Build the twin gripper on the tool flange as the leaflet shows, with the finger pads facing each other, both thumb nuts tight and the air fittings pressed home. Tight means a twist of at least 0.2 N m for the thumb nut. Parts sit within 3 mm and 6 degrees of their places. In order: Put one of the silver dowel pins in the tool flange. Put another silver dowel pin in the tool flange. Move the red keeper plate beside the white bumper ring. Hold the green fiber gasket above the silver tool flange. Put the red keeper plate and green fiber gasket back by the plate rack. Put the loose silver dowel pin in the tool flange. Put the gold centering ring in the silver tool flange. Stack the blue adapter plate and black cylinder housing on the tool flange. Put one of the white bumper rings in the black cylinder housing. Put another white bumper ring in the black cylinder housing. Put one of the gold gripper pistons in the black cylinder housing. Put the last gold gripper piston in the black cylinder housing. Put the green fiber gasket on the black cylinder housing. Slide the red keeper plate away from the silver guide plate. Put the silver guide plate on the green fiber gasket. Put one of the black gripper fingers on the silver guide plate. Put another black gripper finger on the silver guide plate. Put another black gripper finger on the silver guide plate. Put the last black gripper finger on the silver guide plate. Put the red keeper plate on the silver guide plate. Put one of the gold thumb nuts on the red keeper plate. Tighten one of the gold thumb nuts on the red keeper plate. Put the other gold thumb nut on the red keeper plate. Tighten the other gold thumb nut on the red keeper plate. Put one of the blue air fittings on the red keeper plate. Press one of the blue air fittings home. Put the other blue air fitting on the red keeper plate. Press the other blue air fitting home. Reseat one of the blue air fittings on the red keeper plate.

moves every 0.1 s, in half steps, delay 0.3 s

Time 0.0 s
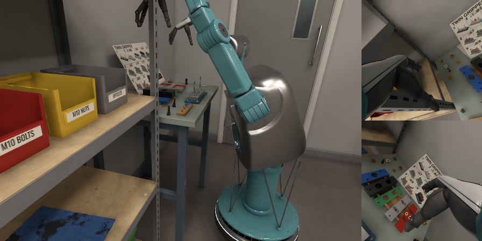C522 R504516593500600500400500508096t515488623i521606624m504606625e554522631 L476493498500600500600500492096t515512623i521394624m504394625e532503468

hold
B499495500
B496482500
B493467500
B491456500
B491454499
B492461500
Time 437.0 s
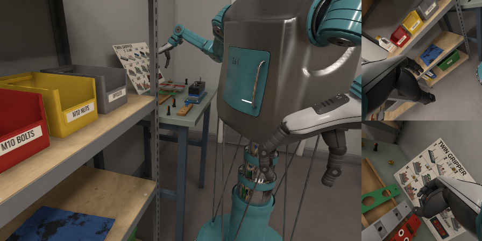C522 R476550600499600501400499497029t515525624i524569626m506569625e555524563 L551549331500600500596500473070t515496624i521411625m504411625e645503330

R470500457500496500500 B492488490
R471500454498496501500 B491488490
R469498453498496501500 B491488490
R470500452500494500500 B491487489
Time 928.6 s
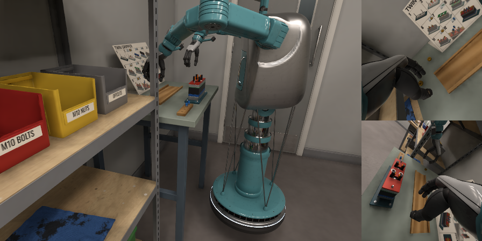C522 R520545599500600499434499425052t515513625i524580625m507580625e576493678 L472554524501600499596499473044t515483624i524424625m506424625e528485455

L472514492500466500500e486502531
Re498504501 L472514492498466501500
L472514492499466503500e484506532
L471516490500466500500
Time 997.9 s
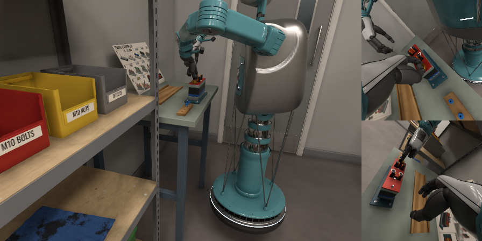C522 R520545599500600499434499425052t515513625i524580625m507580625e575494678 L516557535497599487472487405000t533422594i534388620m506460564e528488453

L504500494i497504502
L504500494i496504502
L501500493i496503502
L501500493i496503501
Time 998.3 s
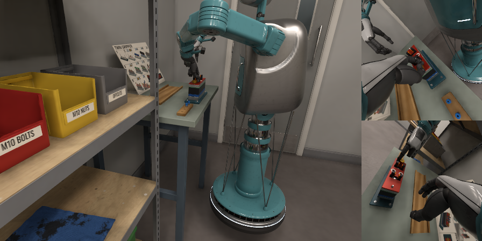C522 R520545599500600499434499425052t515513625i524580625m507580625e575494678 L518557534497599487472487405000t533422594i536391621m506460564e528489452

L501500493i496503501
L500500491i496502501
L498500492i496503501
L498500492i495503501
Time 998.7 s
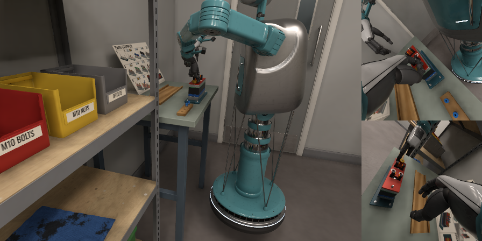C522 R520545599500600499434499425052t515513625i524580625m507580625e575494678 L518557533497599487471487405000t533422594i533391622m506460564e529489451

L497500493i494504501
L495500494i494504501
L495500494i494503501
L493500495
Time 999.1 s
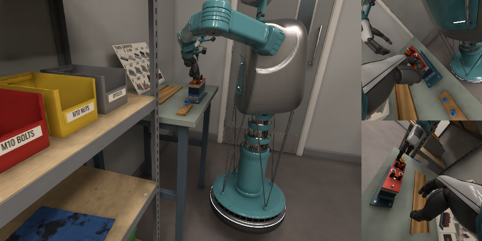C522 R520545599500600499434499425052t515513625i524580625m507580625e575494678 L519557531497599487471487405000t533422594i531391621m506460564e530489449

L491500495
L490500494
L488500494
L489500496
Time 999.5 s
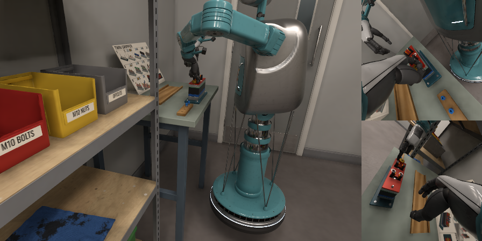C522 R520545599500600499434499425052t515513625i524580625m507580625e575494678 L519558530497599487470487405000t533422594i529391621m506460564e531490448

L488498499
L488498497i496501501
L486498498
L485498501i495501501e501492502
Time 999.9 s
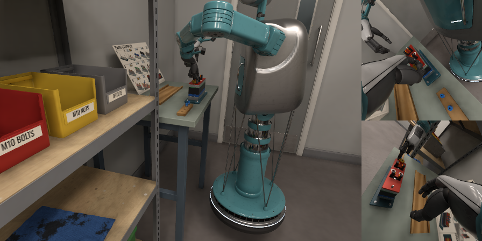C522 R520545599500600499434499425052t515513625i524580625m507580625e575494678 L518558529497599487470487406000t533422594i529392622m506460564e531490447

L485498501
L483498502i493503501
L481498502i492503501
L482498504
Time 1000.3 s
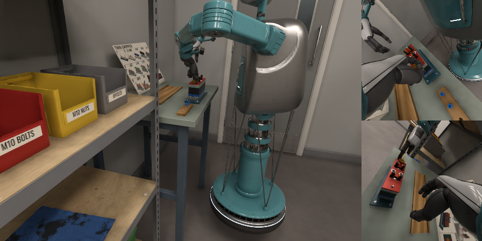C522 R520545599500600499434499425052t515513625i524580625m507580625e575494678 L517558528497599487469486406000t533422594i531389621m506460564e531490448

L480496505i491504502
L478496506i490505502
L478496506i488505502
L478498509i486505502
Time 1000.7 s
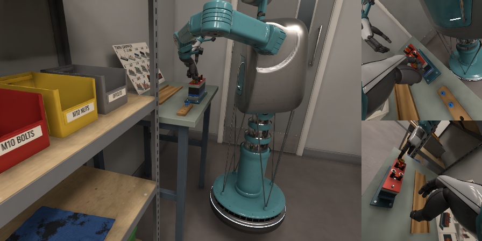C522 R520545599500600499434499425052t515513625i524580625m507580625e575494678 L516558528497599487468486406000t533422594i534389621m506460564e530490449

L480498510i486502501
L479498512
L478498515i485500500
L478500515
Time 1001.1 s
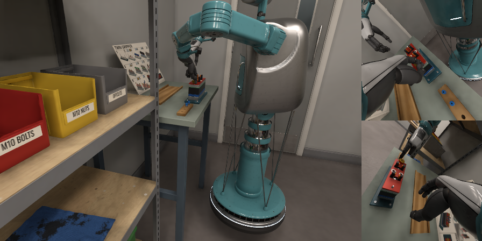C522 R520545599499600499434499425052t515513625i524580625m507580625e575494678 L515558528498599487467487406000t533422594i533394622m506460564e530490449

L476500516i484498499
L476500518i483497499
L476500518i482496498
L476500520i481495498
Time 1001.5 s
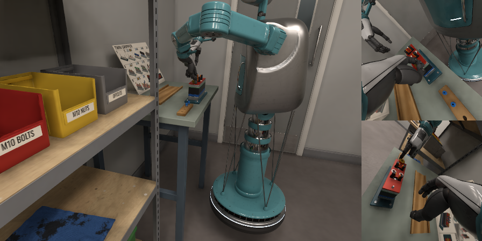C522 R521545599499600499434499425052t515513625i524580625m507580625e575494678 L515557529498599487466487407000t533422594i534397623m506460564e529491450

L476500520i480494497
L476500520
Li478491497
Li477487495
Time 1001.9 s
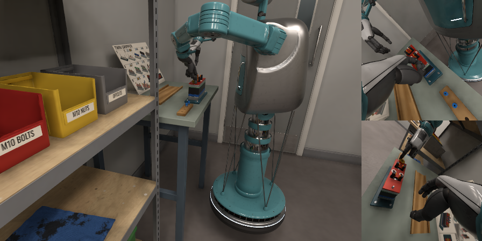C522 R521545598499600499434499425052t515513625i524580625m507580625e575494678 L515557530498599487465487407000t533422594i534400624m506460564e528491451

Li476486495
Li474484493
L480502514i474486494
L485502505i474485493
L492500497i473484493
L496500491i474483492
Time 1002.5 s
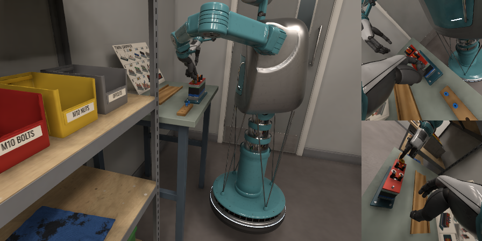C522 R521545598499600499434499425052t515513625i524580625m507580625e575494678 L514557530499599487465487407000t533422594i535401624m506460564e528491452

L497498490i477484492
L494498492i481485491
L492490497
L492478502i489489493
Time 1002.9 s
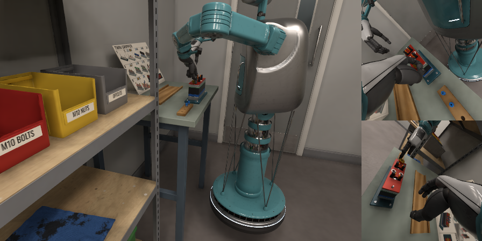C522 R520545599500600499434499425052t515513625i524580625m507580625e575494678 L516558528498599487466487407000t533422594i527392622m506460564e530491448

L500470504i498491495e507480497
Re498504501 L503464505i503492496
L505464511504492500500i512503503e508482498
L511470523510482497500i516509506
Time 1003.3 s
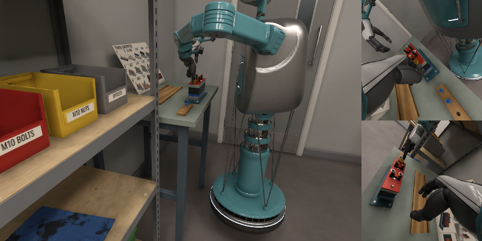C522 R520546599500600499434499425052t515513625i524580625m507580625e575494678 L515556525497599487470487406000t533422594i510385618m506460564e532490445

L516474532513476498500i514510506
L518488529514474498500i508508504
L512496521512478497500i504504502
L505500511
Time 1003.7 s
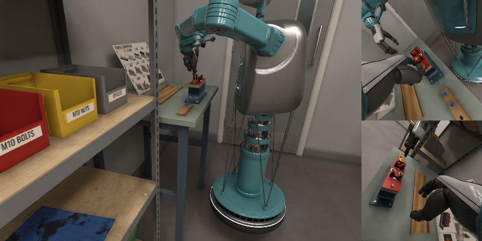C522 R520546599500600499433499425052t515513625i524580625m507580625e575495679 L517549528498600490477490403000t533422594i520382618m506460564e534486445

L502500504502498499500
hold
hold
Lt500501502
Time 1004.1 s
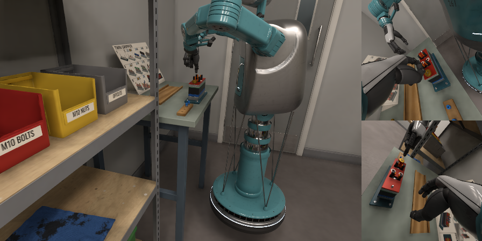C522 R520545599500600499434499425052t515513625i524580625m507580625e575495678 L519547533500600497491498400000t533422594i529390622m506460564e536485444

Lt499514515i498501501m499501510
Lt495541529i497503502m499493536
Lt489568529i496504502m500464556
Lt487568518i496504502m501441550
Lt486556502m501445527
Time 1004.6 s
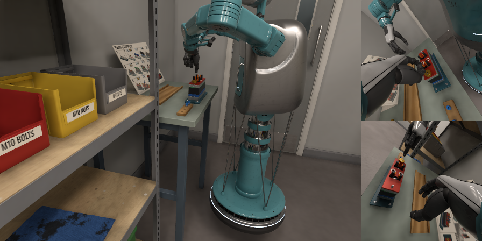C522 R520546599500600499434499425052t515513625i524580625m507580625e575495678 L520547533501600498491498400000t533424598i529390622m506461566e536486444

Lt491532496
Lm500482499
hold
hold
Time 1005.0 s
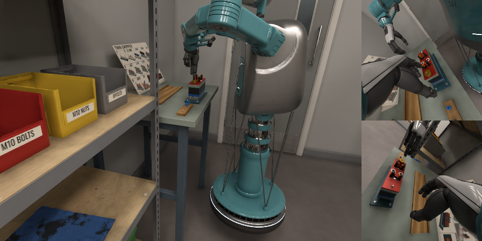C522 R520545599500600499434499425052t515513625i524580625m507580625e575495678 L520547533501600498491498400079t520497627i524393624m506411626e536486444

L501500502500492500500t500494501i500505501m500507500
L500500504500482500500t500488501i500510501m500512500
L501500506501472502500t500485501i500512501m500512500
L504500509501466502500t500487500i500512500m500512500
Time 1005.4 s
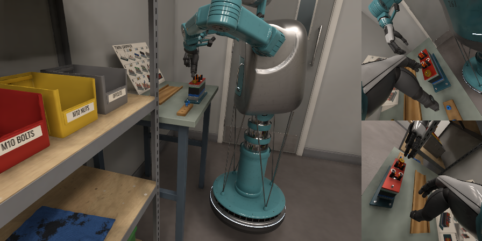C522 R520545599500600499434499425052t515513625i524580625m507580625e575495678 L520547533501600498491498400096t515512623i524394624m506394625e536486444

L505498511501464502500t500488500i500511500m500512500e509464509
L503498510500462500500t500487500i500511500m500512500
L503500510500462500500t500486500i500511500m500512500
L503500510500462500500t500488500i500511500m500512500
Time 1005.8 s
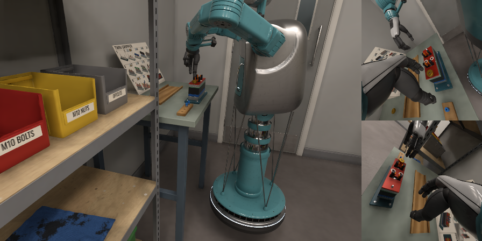C522 R520545599500600499434499425052t515513625i524580625m507580625e575495678 L520547535500600498510498401075t516497624i523407626m506407625e537482444

L503498510503462501500t500490500i500511500m500512500
L503498510503462501500t500501500i500501500m500501500
L503500510500462500500t500495499i500503499m500502499
L503500510500462500500t500498500i500505500m500503500
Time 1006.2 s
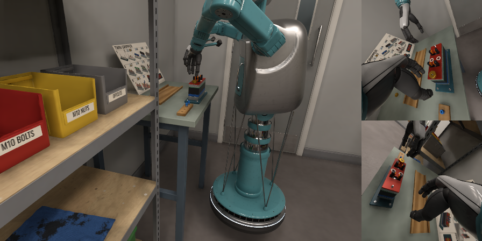C522 R520546599500600499434499425052t515513625i524580625m507580625e575495678 L521547537500600498538498407046t515482624i523421626m506423625e538475447

L503500512500462500500i500505500
L503500510500460500500t500498500i500504500
L503502510501462502500t500496499
L503502510503462501500t500489498i500504499m500504499e486484545
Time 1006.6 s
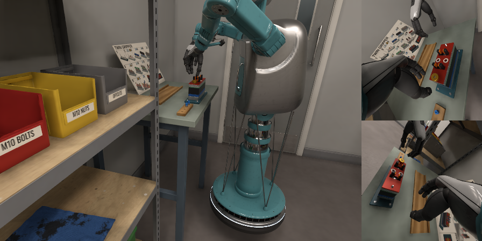C522 R520546599500600499434499425052t515513625i524580625m507580625e575495678 L521547539500600499562499422035t515477624i523427625m506428625e536473451

L503502510502462499500t500499500i500501500m500501500
L503502510500462500500t500496499i500503499m500503499
L504502509500462500500t500505501i500499500m501498500
L504502509500462500500
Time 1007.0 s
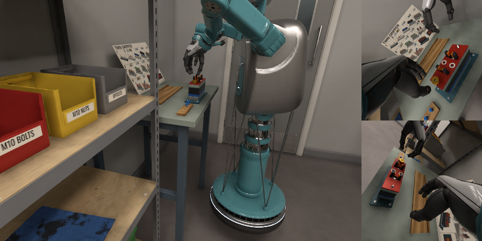C522 R520546599500600499434499425052t515513625i524580625m507580625e575495678 L522547541500600500582500443027t516473624i523431625m506432625e532470460

L502504508500462500500
L502506508500462500500
L502508508500464500500e494490556
L501508506500464500500t500501500
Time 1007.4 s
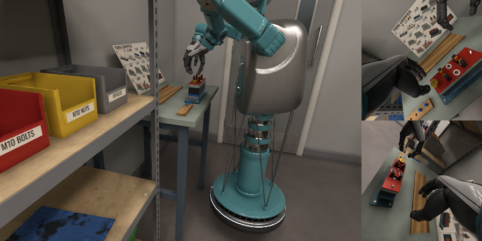C522 R520545599500600499434499425052t515513625i524580625m507580625e575495678 L522547543500600500595500469026t515473624i523432625m507432625e529468471

L502510504500462500500
L501512502500462500500
L500510500500462500500
L500510500500464500500
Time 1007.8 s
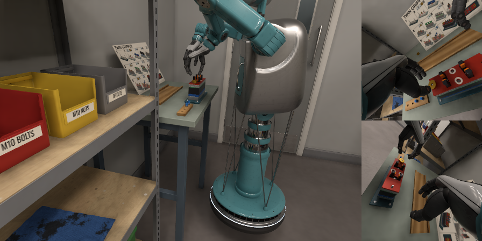C522 R520545599500600499434499425052t515513625i524580625m507580625e575494678 L522549545500600500600500496028t515475624i523432625m507431625e527466483

L503510501500474500500
L500510500500486500500
L500510500
L500510500
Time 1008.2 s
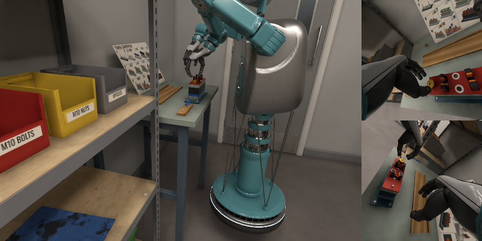C522 R520546599500600499434499425052t515513625i524580625m507580625e575494678 L523551545500600501597500525029t515475624i523431625m507431625e526468492

L500508500
L500506500
L500504500
hold
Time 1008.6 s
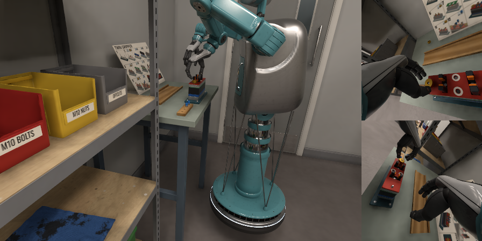C522 R520545599500600499434499425052t515513625i524580625m507580625e575494678 L523553545500600501595500531029t515475624i523431625m507431625e525469494

hold
L499508498
L499514498
L499516498
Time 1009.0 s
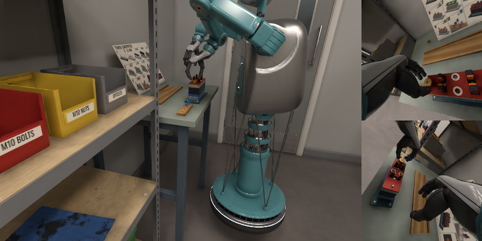C522 R520545599500600499434499425052t515513625i524580625m507580625e575494678 L523554545500600501595500531029t515475624i523431625m507431625e525470494

L500514500
L500510500e490520498
L500508500
Le494514496
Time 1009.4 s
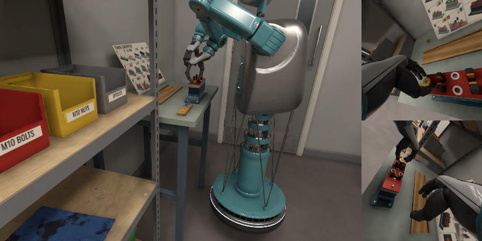C522 R520546599500600499434499425052t515513625i524580625m507580625e575494678 L523557545500600501595500531029t515475624i523431625m507431625e524471495

hold
hold
Lt500498500i500501500m500502500
Lt500496500i500503500m500504500
